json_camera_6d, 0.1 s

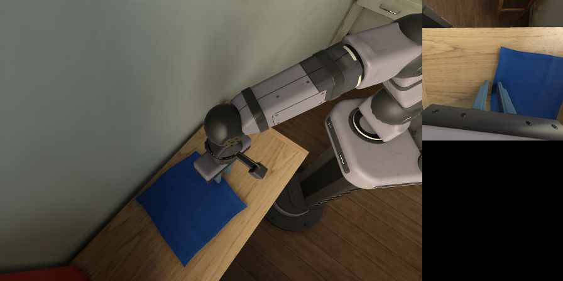R 29 92 619, 2 43 90, -75 60 -27, 23. Camera 1664, -2 -43 -90
{"arm": {"position": [0.029, 0.092, 0.619], "rotation": [0.657, 0.674, -0.337, -0.753, 0.599, -0.270], "gripper": 0.023}}

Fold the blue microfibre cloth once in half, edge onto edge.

{"arm": {"position": [0.029, 0.094, 0.621], "rotation": [0.663, 0.670, -0.335, -0.749, 0.605, -0.272], "gripper": 0.022}}
